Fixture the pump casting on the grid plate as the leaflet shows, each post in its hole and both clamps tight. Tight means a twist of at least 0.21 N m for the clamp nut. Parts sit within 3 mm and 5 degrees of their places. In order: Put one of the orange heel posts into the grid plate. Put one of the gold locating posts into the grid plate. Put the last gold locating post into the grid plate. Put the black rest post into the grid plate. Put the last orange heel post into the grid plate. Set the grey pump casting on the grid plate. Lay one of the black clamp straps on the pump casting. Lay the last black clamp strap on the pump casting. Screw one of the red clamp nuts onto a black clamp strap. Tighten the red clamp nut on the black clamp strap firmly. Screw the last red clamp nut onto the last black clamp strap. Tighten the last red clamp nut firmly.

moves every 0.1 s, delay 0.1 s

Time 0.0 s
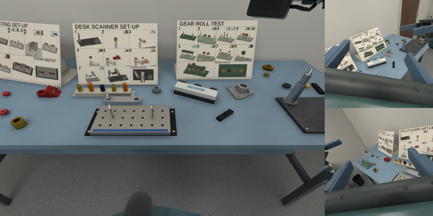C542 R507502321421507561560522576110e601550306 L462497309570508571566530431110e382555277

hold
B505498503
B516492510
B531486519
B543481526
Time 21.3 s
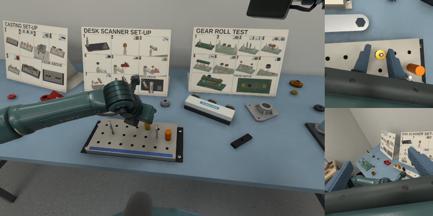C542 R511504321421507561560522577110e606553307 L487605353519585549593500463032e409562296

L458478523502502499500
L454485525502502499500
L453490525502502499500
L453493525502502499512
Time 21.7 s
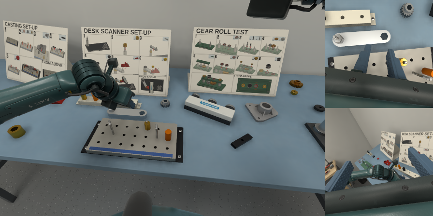C542 R511504321421507561560522577110e606553307 L470596362522584550592500460032e399556291

L452497526502502499500
L452498526502502499500
L452499525502502499500
L453499525502502500500
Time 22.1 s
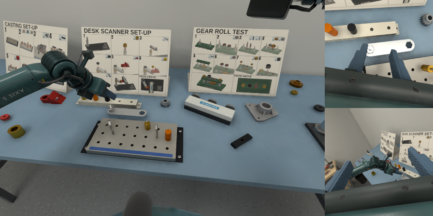C542 R511504322421507561560522577110e606553307 L450595373525582551590499457044e392555285

L452501525502502500500
L453502525502502499500
L453504525503502499500
L454505525503502499500
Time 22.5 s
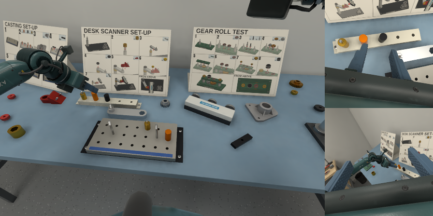C542 R511504322421507561560522577110e606553307 L430595384528580553589499455044e391556284

L458509522502502500500
L464511519501502500500
L476514513501501500500
L488513506
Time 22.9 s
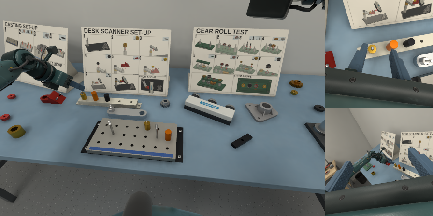C542 R511504322421507561560522576110e606553307 L414599392530579554588499452044e395557287

L496509501
hold
hold
hold
hold
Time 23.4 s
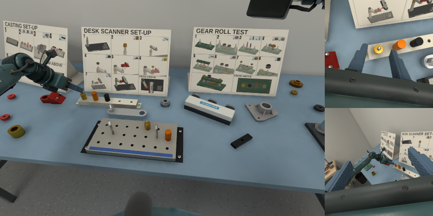C542 R511504322421507561560522577110e606553307 L412602393530578554588499452044e396558288

L502506502500500500490
L503512504
L505521506
L505524507
